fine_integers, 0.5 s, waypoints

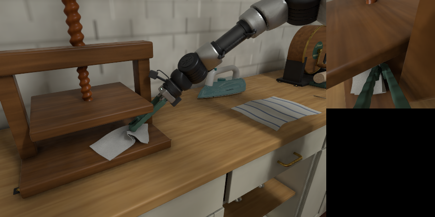R 529 -600 55, 72 -22 -66, -29 -96 1, 2. Camera 740 -28 372, -45 -80 -39, -87 50 -2
52870,-60031,5521,27243,-3955,12279,160

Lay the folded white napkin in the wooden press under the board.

50684,-58698,5633,27595,-3150,12499,0
